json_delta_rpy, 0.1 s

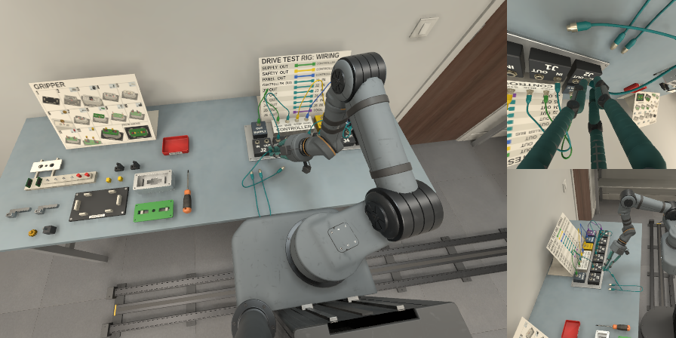R 499 5 107, 48 42 -77, -86 41 -31, 17. Base. Head -8 62. Camera 3 159 907, 46 -7 -88, -14 -99 0

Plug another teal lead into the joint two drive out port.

{"arm": {"position": {"x": 8.1, "y": -1.3, "z": 1.4}, "rotation": {"roll": 4.6, "pitch": 2.7, "yaw": -5.0}, "grip": 0.00}}
